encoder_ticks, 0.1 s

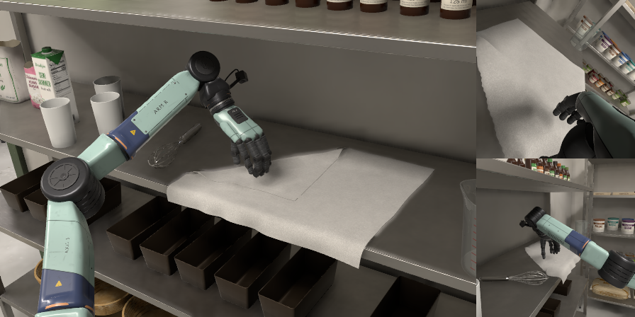R joints 94 -63 82 48 34 105 72, 420 443 42, 0 -2 -100, 61 -79 2, 67, tips 15 6 125, 21 88 126, 4 88 126, -13 89 122, -27 89 109. Camera 245 -662 640, 12 88 -46, 98 -17 -8
3117,1326,2986,2598,2438,3246,2862,67,15,6,125,21,88,126,4,88,126,-13,89,122,-27,89,109

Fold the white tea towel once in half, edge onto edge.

3206,1324,2993,2547,2440,3298,2894,70,15,4,125,21,89,126,4,89,126,-13,90,122,-27,92,108
